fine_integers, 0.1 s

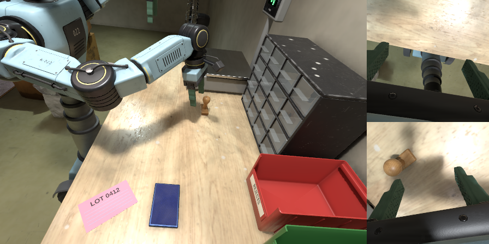R 586 -168 107, 19 -2 -98, -36 -93 -6, 76. L 381 119 287, -1 0 -100, 0 -100 0, 110. Camera 517 -721 484, 4 73 -68, 100 3 9
58637,-16750,10715,-30518,5778,-3046,7577,38148,11898,28730,31372,16,-162,11000

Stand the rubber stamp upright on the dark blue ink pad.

61085,-13048,10852,-30883,5566,-3239,7577,38167,11923,28739,31362,16,-170,11000
